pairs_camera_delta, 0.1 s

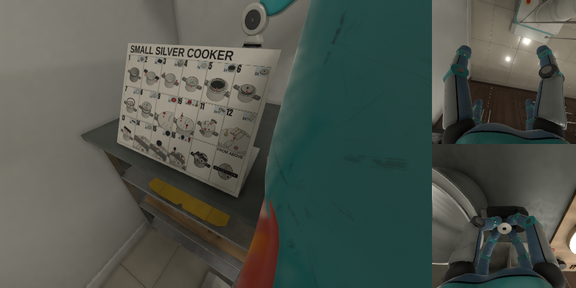R 110 -176 533, 0 79 62, 32 58 -75, 17, tips 0 -14 123, 16 0 122, 0 16 123, -15 0 122. L -342 241 -106, 0 79 61, 87 -31 40, 126, tips 0 73 123, 73 0 123, 0 -73 123, -73 0 123. Base. Head -60 38. Camera 291, 0 -79 -62

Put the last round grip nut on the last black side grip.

R: position x=+0 y=+1 z=-1 grip=-15 thumb thumb_x=+0 thumb_y=+14 thumb_z=-8 index index_x=-16 index_y=+0 index_z=-8 middle middle_x=+0 middle_y=-19 middle_z=-11 ring ring_x=+19 ring_y=+0 ring_z=-11 | base forward=+0 left=+0 turn_left=+0.0 | head pan=+0.2 tilt=+0.0
